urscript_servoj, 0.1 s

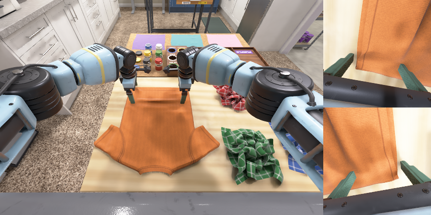R joints 111 5 -100 40 91 -74 -54, 672 -104 778, 6 0 -100, 100 0 6, 110. L joints 112 11 -101 46 92 -73 -55, 674 144 779, 7 0 -100, -100 0 -7, 110. Torso joints 377. Base. Head 0 53. Camera 198 0 1271, 61 0 -80, 0 -100 0
servoj([1.9358, 0.0904, -1.7471, 0.6976, 1.5921, -1.2917, -0.9493]) # right
rq_move(0) # right
servoj([1.9512, 0.1989, -1.7659, 0.7959, 1.5983, -1.2689, -0.9594]) # left
rq_move(0) # left
set_torso([0.377])
set_base([0.000, 0.000, 0.0000])
set_head([-0.0003, 0.9209])

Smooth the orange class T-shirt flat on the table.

servoj([1.9750, 0.1168, -1.7944, 0.7697, 1.6247, -1.2768, -0.8630]) # right
rq_move(7) # right
servoj([1.9884, 0.2151, -1.8042, 0.8484, 1.6255, -1.2616, -0.8830]) # left
rq_move(6) # left
